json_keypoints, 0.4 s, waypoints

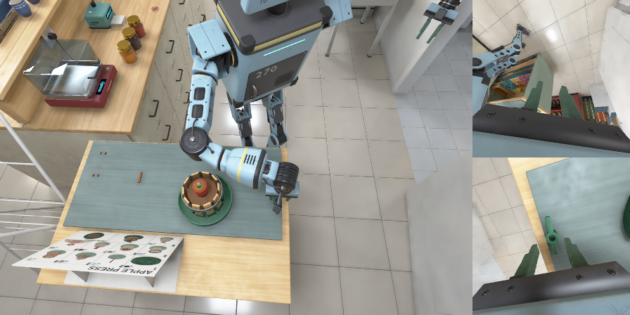R 532 -223 87, -1 0 -100, -51 -86 0, 51. L 234 640 248, 20 -44 -88, 92 38 2, 34. Base. Camera 766 -473 1051, -43 16 -89, 44 90 -4
{"right": {"points": [532.8, -223.7, 206.7, 550.0, -192.9, 86.7, 514.1, -253.6, 86.7]}, "left": {"points": [209.7, 692.9, 353.4, 258.6, 650.4, 248.9, 208.8, 629.8, 247.9]}, "base": [0.0, 0.0, 0.000]}

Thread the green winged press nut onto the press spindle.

{"right": {"points": [526.7, -223.0, 160.0, 545.1, -192.7, 40.1, 509.6, -253.7, 40.0]}, "left": {"points": [209.9, 692.9, 353.3, 258.8, 650.3, 248.8, 209.0, 629.7, 247.8]}, "base": [0.2, 0.0, 0.000]}
